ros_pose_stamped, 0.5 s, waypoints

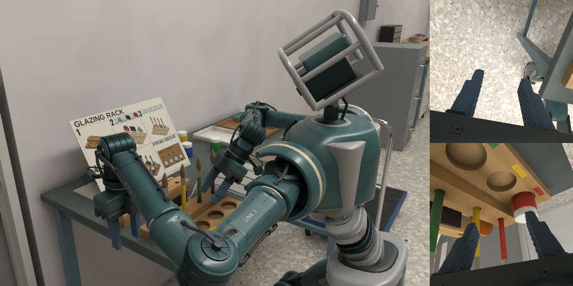R 286 186 116, 34 52 -79, -88 48 -6, 59. L 290 481 135, 0 0 -100, 1 -100 0, 44. Base. Camera -287 925 614, 56 -75 -35, -80 -60 -1
right_pose: {position: {x: 0.2860, y: 0.1856, z: 0.1156}, orientation: {x: -0.490, y: 0.809, z: 0.141, w: 0.293}}
right_gripper: {position: 0.0590}
left_pose: {position: {x: 0.2896, y: 0.4809, z: 0.1350}, orientation: {x: 1.000, y: 0.003, z: -0.001, w: 0.001}}
left_gripper: {position: 0.0440}
base: {forward: 0.0000, left: 0.0000, turn_left: 0.000}

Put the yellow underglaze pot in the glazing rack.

right_pose: {position: {x: 0.2930, y: 0.0310, z: 0.1416}, orientation: {x: -0.630, y: 0.707, z: 0.045, w: 0.319}}
right_gripper: {position: 0.0606}
left_pose: {position: {x: 0.2895, y: 0.4809, z: 0.1351}, orientation: {x: 1.000, y: 0.003, z: -0.001, w: 0.001}}
base: {forward: -0.0001, left: 0.0000, turn_left: 0.000}
